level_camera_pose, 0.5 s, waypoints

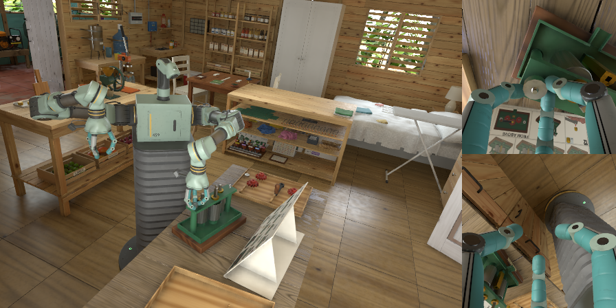R -464 581 1117, 0 100 0, 0 0 100, 46, tips 0 -31 147, 27 16 147, -27 15 146. L -66 732 1035, 0 100 0, -23 0 97, 21, tips 0 16 145, 9 -22 145, -14 6 143. Base. Camera 910, 5 43 90, 99 -10 0
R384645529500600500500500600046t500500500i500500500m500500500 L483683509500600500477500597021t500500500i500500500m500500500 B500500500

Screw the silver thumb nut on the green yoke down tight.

Rm500501500 L483683508500600500477500597037t500509501i512502501m489487503
